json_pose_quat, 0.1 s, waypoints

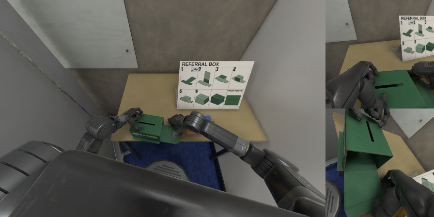R 345 11 804, -7 -8 -99, 63 77 -11, 29, tips 16 17 107, 16 77 108, 6 43 75, -10 40 67, -21 39 60. L 306 193 897, 16 -57 -81, -97 -26 -1, 38, tips 15 -11 114, 15 -83 115, 6 -43 75, -10 -40 66, -21 -39 59. Base. Head 14 55. Camera 65 18 1421, 55 14 -83, 24 -97 0
{"right": {"position": [0.345, 0.011, 0.804], "rotation": [0.017, -0.335, -0.941, 0.051], "gripper": 0.029, "thumb": [0.016, 0.017, 0.107], "index": [0.016, 0.077, 0.108], "middle": [0.006, 0.043, 0.075], "ring": [-0.010, 0.040, 0.067], "little": [-0.021, 0.039, 0.060]}, "left": {"position": [0.306, 0.193, 0.897], "rotation": [0.188, 0.752, -0.581, 0.248], "gripper": 0.038, "thumb": [0.015, -0.011, 0.114], "index": [0.015, -0.083, 0.115], "middle": [0.006, -0.043, 0.075], "ring": [-0.010, -0.040, 0.066], "little": [-0.021, -0.039, 0.059]}, "base": [0.000, 0.000, 0.000], "head": [0.245, 0.960]}

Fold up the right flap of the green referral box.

{"right": {"position": [0.321, 0.008, 0.813], "rotation": [-0.010, -0.335, -0.941, -0.035], "gripper": 0.028, "thumb": [0.016, 0.016, 0.106], "index": [0.016, 0.076, 0.108], "middle": [0.007, 0.043, 0.074]}, "left": {"position": [0.305, 0.193, 0.889], "rotation": [0.187, 0.754, -0.579, 0.248], "gripper": 0.037, "thumb": [0.014, -0.011, 0.113], "index": [0.014, -0.084, 0.114], "middle": [0.006, -0.044, 0.074], "little": [-0.022, -0.039, 0.060]}, "head": [0.243, 0.951]}
